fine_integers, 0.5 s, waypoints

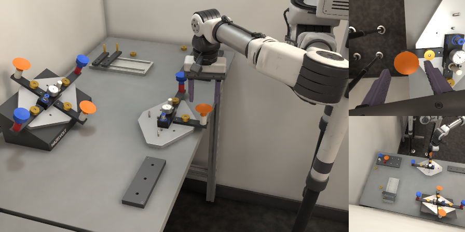R 500 125 973, 0 0 -100, 98 17 0, 59. Base. Camera 288 1085 1573, 25 -79 -56, -96 -29 -1
49961,12534,97332,20187,24067,-15,5942,0,0,0

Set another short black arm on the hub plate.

49986,12539,97295,20183,24077,-37,5942,6880,-1904,0
